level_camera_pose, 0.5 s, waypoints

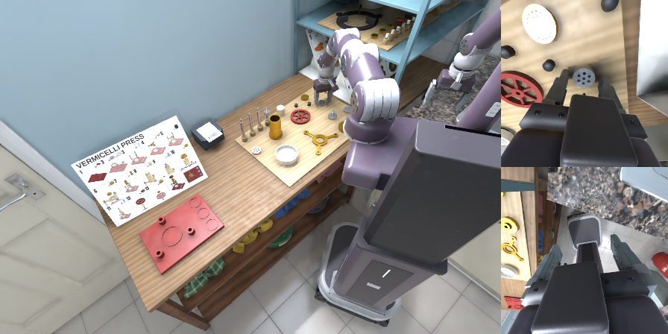R 619 704 763, 0 100 0, 92 0 -39, 94. L 265 914 1092, 0 100 0, 99 0 17, 58. Base. Camera 948, -9 79 60, 99 12 0
R655676441500600500592500461094 L566729523500600500599500517058 B500500500

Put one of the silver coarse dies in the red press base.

L566729523499600500599501517030
